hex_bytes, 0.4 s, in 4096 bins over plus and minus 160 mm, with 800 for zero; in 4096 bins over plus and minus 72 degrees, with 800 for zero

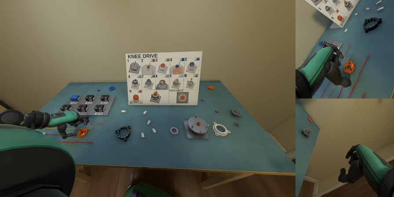R 556 318 121, 54 71 45, 8 -57 82, 22, tips 17 21 107, 17 73 108, 6 44 75, -10 40 66, -22 39 59. L -347 413 245, 1 100 0, -60 1 -80, 35, tips 15 -12 111, 15 -82 113, 6 -43 74, -10 -40 66, -21 -40 60. Base. Head 22 36. Camera 450, -3 68 74, 100 5 0

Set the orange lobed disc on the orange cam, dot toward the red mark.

800800800800800800C518008008008008008008008008008008008008008008007FD80382E800800800A1A800800800800800800800800800800800800800800800800800800800800
